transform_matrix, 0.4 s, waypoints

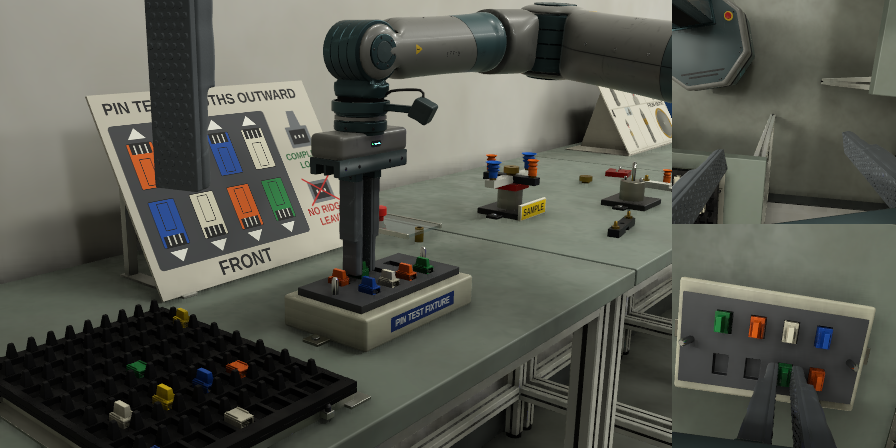R 557 -205 58, 0 1 -100, 23 97 1, 14. L 368 436 286, 0 0 -100, 0 100 0, 128. Base. Camera 146 641 344, 45 -86 -24, -89 -46 0
right matrix: -0.972 0.234 0.001 0.557 0.234 0.972 0.005 -0.205 0.000 0.005 -1.000 0.058; gripper: 0.014
left matrix: -1.000 -0.001 -0.002 0.368 -0.001 1.000 -0.002 0.436 0.002 -0.002 -1.000 0.286; gripper: 0.128
base: 0.000 0.000 0.000

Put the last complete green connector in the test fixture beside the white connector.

right matrix: -0.972 0.235 0.001 0.557 0.235 0.972 0.005 -0.205 0.000 0.005 -1.000 0.055; gripper: 0.008
left matrix: -1.000 -0.001 -0.001 0.368 -0.001 1.000 -0.003 0.436 0.001 -0.003 -1.000 0.285
